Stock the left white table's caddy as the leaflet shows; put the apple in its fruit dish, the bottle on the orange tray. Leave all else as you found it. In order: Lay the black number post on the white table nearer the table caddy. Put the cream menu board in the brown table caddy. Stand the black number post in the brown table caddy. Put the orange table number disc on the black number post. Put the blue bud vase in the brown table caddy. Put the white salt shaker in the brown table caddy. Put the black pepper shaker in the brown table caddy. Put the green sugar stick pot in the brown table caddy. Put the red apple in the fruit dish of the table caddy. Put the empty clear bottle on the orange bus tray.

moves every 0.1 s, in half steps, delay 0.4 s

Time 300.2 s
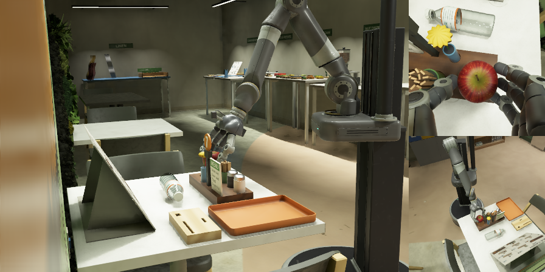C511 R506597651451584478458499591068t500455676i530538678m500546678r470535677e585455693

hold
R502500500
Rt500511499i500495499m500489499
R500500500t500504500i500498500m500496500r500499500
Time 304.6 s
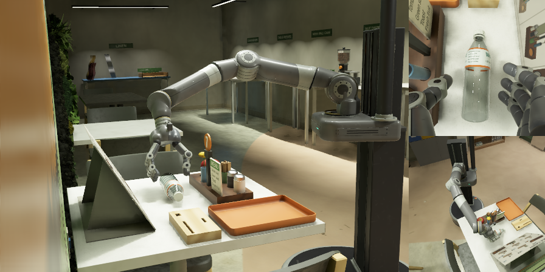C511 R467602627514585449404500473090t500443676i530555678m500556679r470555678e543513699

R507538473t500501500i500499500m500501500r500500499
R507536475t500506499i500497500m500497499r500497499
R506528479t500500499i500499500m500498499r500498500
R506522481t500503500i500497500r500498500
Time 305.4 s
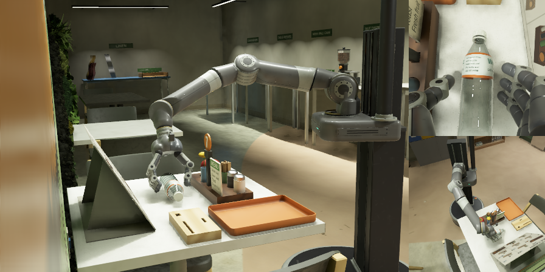C511 R468611620514585449404500473083t500447675i530553678m500553678r470553678e541517696

hold
Rt500508500i500493499m500492500r500493499
Rt500512500i500488499m500488500r500489499
Rt500512500i500488500m500488500r500488500
Rt500512500i500488500m500489500r500488500
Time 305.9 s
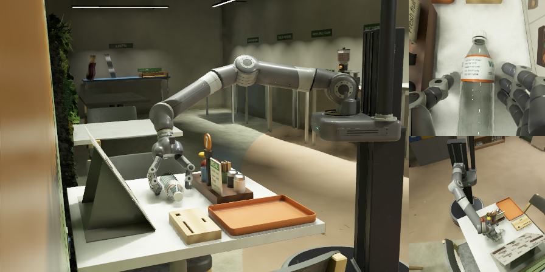C511 R469613619514585449404500473084t500446676i530553678m500553678r470553679e541518695

Rt500503500i500499500m500499500r500498500
Rt500502500i500499500m500499500r500498500
Rt500502500i500499500m500498500r500499500
Rt500508499i500495500m500495500r500495500
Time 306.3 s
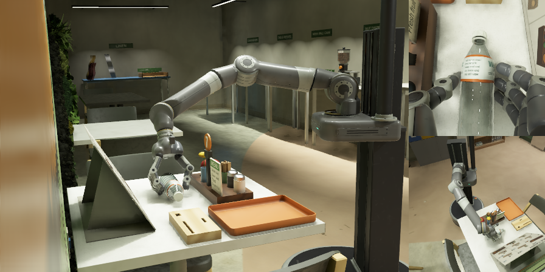C511 R469613619514585449404500473062t500456676i530541678m500541678r470542678e541518695

Rt500513497i500493499m500492499r500493499
Rt500514497i500494499r500493499
R500494500t500514497i500493499m500490498r500493499
R500480500i500493499m500489498r500492499
R500466500i500493499
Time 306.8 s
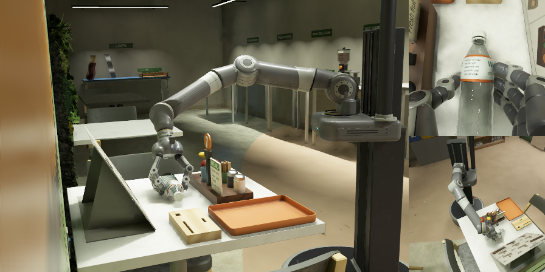C511 R469613619514585449404500473056t500460676i530537678m500539678r470537678e541518695

R500458500e507480507
R500462500t500511498i500495499m500491498r500495499
R500480502t500510498m500492498
Rt500509498i500496499r500496499
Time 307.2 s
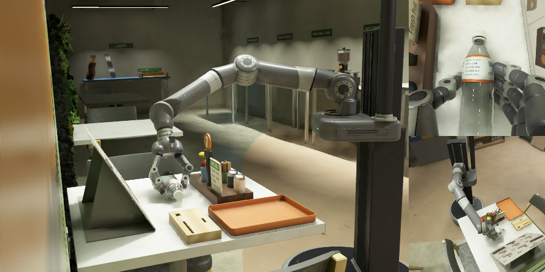C511 R469611619514585449404500473052t500463675i530535678m500538678r470535678e541517696

Rm500493499
Rm500494499r500497499
R505496487500504500500t500509498
R514490464500510500500
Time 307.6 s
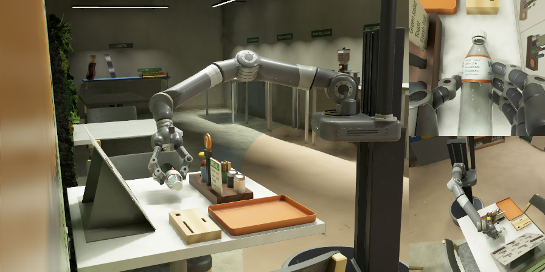C511 R469604619514585449404500473051t500462675i530534678m500537678r470534678e542513697

R525484443500514500500
R533478426500518500500
R536476415500520500500t500510498m500492498r500495499
R538474411500520500500
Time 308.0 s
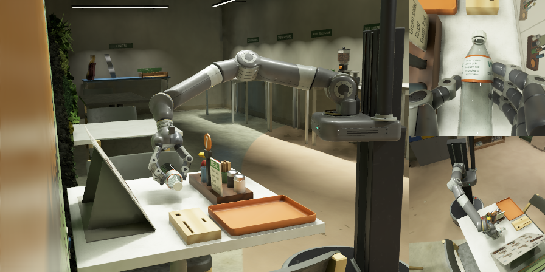C511 R469604618514585449403500474052t500462675i530534678m500537678r470535678e543512696

R538474413500520500500
R538474413498522500500
R538474411498522502500e519464455
R538476411500520502500
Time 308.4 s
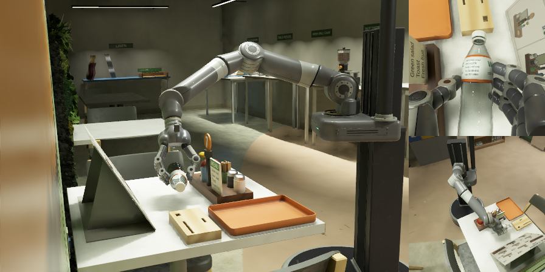C511 R476599602507585448401500487052t500462675i530534678m500537678r470535678e545504692

R536476411500520500500
R538474411500522500500
R544474414500522502500
R555476423500524502500
